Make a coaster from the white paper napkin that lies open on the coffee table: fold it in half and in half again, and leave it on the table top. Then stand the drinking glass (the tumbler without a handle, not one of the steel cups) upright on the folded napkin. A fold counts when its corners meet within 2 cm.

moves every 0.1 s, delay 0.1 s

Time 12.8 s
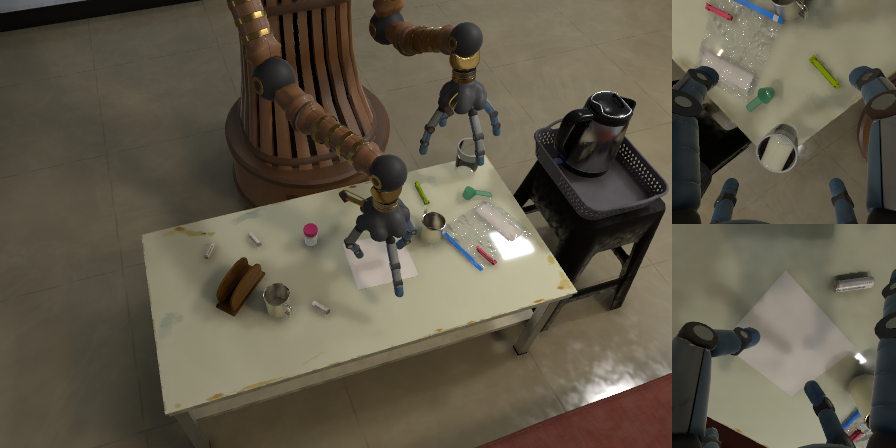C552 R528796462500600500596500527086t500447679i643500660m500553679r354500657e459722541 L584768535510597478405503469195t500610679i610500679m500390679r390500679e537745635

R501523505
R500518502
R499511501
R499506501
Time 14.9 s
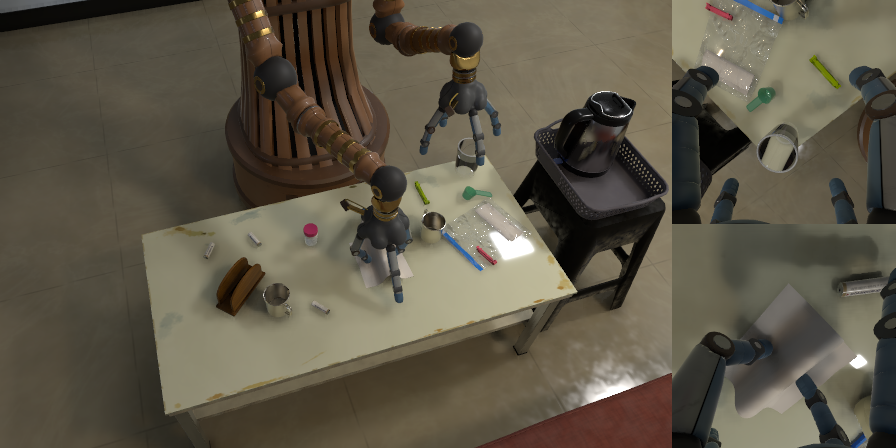C552 R528805463500600500596500527046t500469679i642500661m500534679r354500657e460722541 L585768535510597478405503469195t500610679i610500679m500390679r390500679e537745635

Rt500505500m500495500
Rt500505500m500495500
Rt500505500m500495500
Rt500504500m500495500
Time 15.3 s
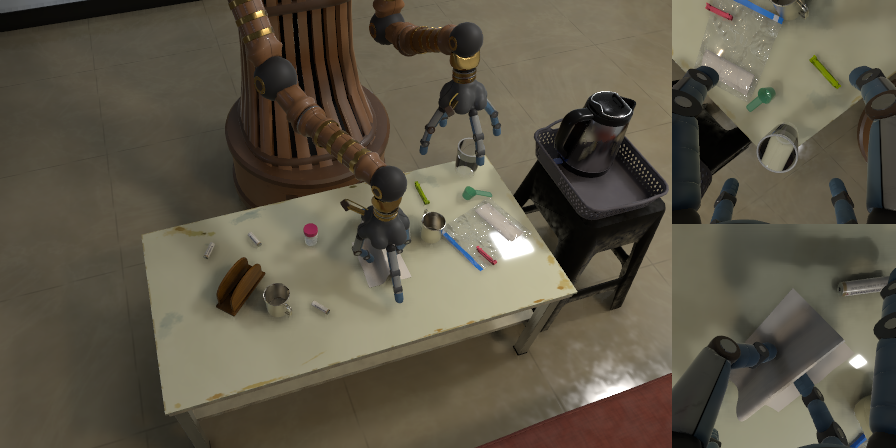C552 R528805463500600500596500527034t500475679i642500661m500529679r354500657e460722541 L585768535510597478405503469195t500610679i610500679m500390679r390500679e537745635

Rt500504500m500496500
Rt500504500m500496500
Rt500504500m500496500
R499499500t500504500m500496500
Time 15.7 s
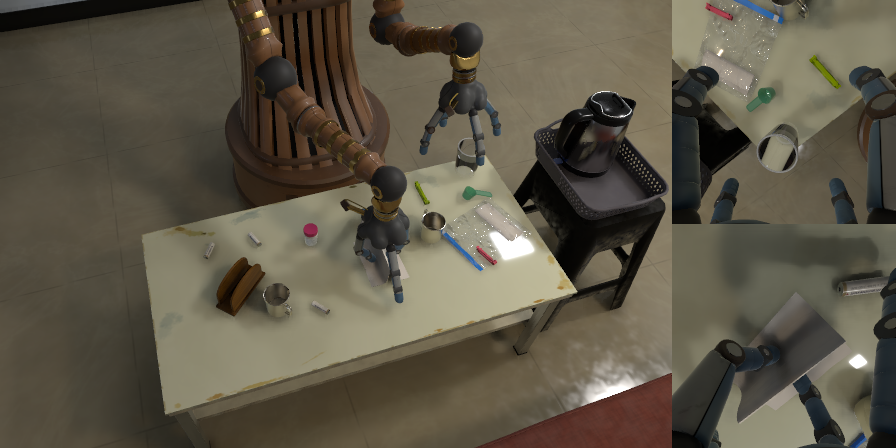C552 R528805463500600500596500527023t500481678i642500661m500524679r354500657e460722541 L585768535510597478405503469195t500610679i610500679m500390679r390500679e537745635

Rt500504500m500496500
Rt500504500m500496500
Rt500504500m500496500
Rt500504500m500496500
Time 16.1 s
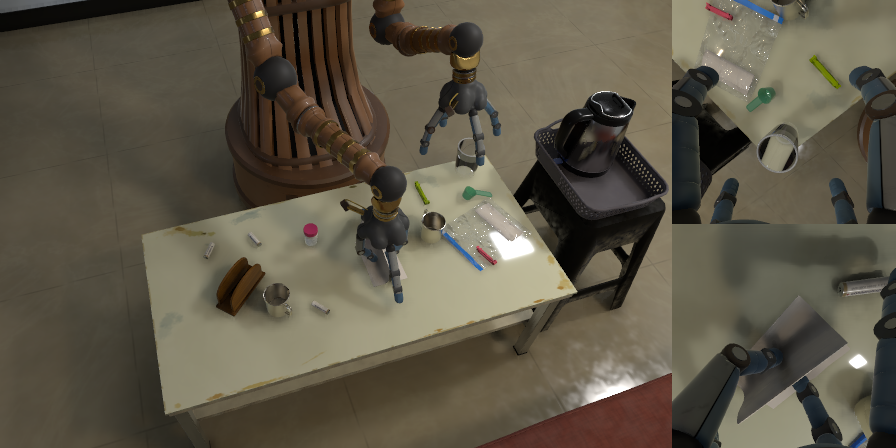C552 R528805463500600500596500527014t500486679i642500661m500519679r354500657e460722541 L585768535510597478405503469195t500610679i610500679m500390679r390500679e537745635

Rt500504500m500495500
Rt500504500m500495500
Rt500504500m500495500
Rt500504500m500495500
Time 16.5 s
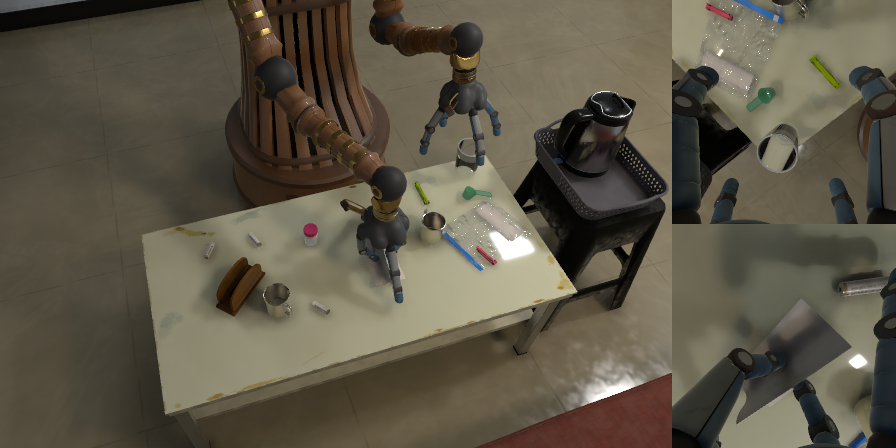C552 R528805463500600500596500527004t500490679i642500661m500514679r354500657e460722541 L585768535510597478405503469195t500610679i610500679m500390679r390500679e537745635

Rt500504500m500495500
Rt500505500m500495500
R499498501t500506501m500494500
R499495501t500508499m500494497r501500501
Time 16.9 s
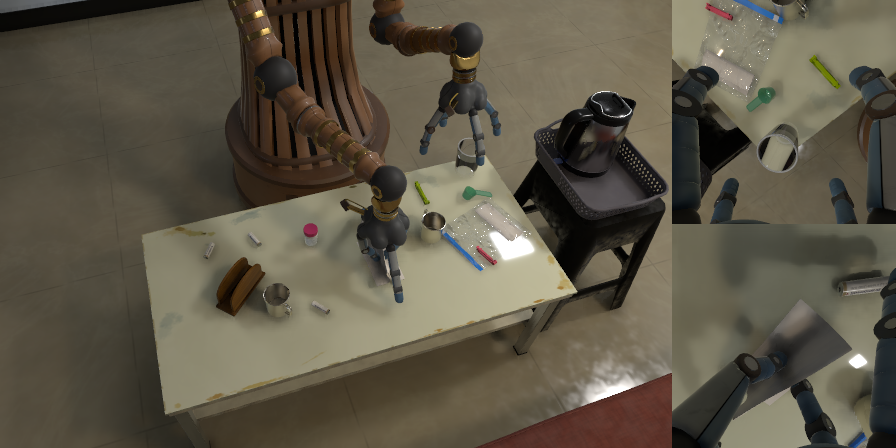C552 R528804463500600500596500527000t500493681i642500661m500512681r354500657e460722541 L584768535510597478405503469195t500610679i610500679m500390679r390500679e537745635

R499490501t500512493i501500499m500483491r505500505
R500483500t500519489i497500502m500473483r507500506
R500478500t500520488i494500505m500470481r508500506
R499474500i493500505r508500506
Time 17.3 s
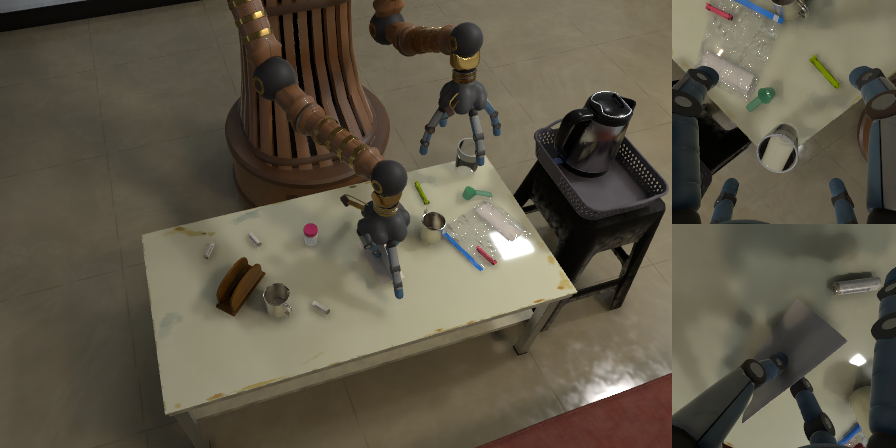C552 R528798463500600500596500527000t500494681i636500666m500512681r360500663e459723541 L585768535510597478405503469195t500610679i610500679m500390679r390500679e537745635

R499479501i495500504r508500506
R500489500i496500503r508500505
Ri494500504r508500505
Ri497500502r508500505
